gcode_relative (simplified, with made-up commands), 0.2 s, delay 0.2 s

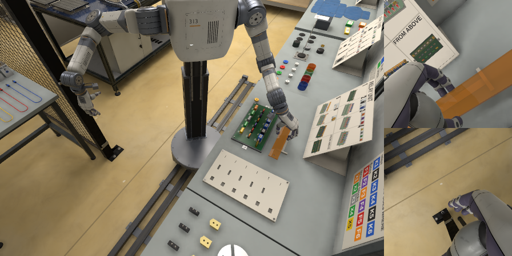R 62 -582 102, -66 24 -71, 67 -24 -71, 96, tips 15 -12 123, 21 106 124, 4 106 125, -13 107 122, -28 104 102. L 426 365 54, 0 0 -100, -69 -73 0, 39, tips 15 -19 124, 24 -73 125, 6 -73 125, -10 -42 56, -22 -41 51. Base. Camera 984 -191 910, -62 9 -78, 17 99 -2

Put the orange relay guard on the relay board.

T2 G91 G1 X-25.4 Y-13.4 Z25.7 A-0.1 B0.7 C0.0 S24.4
